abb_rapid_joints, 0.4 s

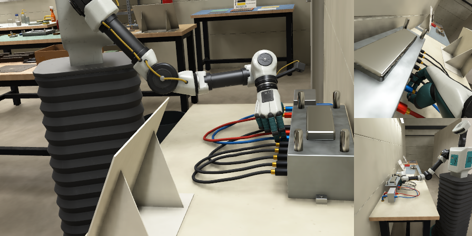R joints 32 14 61 -27 -94 109, 505 -470 55, 18 -8 -98, -41 -91 0, 14, tips 14 32 124, 24 62 125, 6 60 125, -10 42 59, -22 40 53. Torso joints 447. Base. Camera 57 -1669 521, 12 95 -29, 98 -15 -9
MoveAbsJ [31.6,13.9,60.8,-26.8,-94.0,108.6], vmax, fine, tool0;
g_MoveTo 13.8;
Set_thumb [14.3,32.2,123.9];
Set_index [23.7,62.3,125.4];
Set_middle [6.2,59.7,124.5];
Set_ring [-10.0,41.6,59.3];
Set_little [-21.6,40.4,53.1];
Set_torso [446.5];
Set_base [0.0,0.0,0.0];

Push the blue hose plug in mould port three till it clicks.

MoveAbsJ [31.6,14.0,60.7,-26.8,-94.0,108.5], vmax, fine, tool0;
g_MoveTo 36.1;
Set_thumb [15.0,21.4,124.1];
Set_index [24.0,71.6,125.3];
Set_middle [6.5,72.4,124.8];
Set_ring [-10.0,40.5,64.6];
Set_little [-21.4,39.3,58.3];
Set_base [-0.1,0.0,0.0];
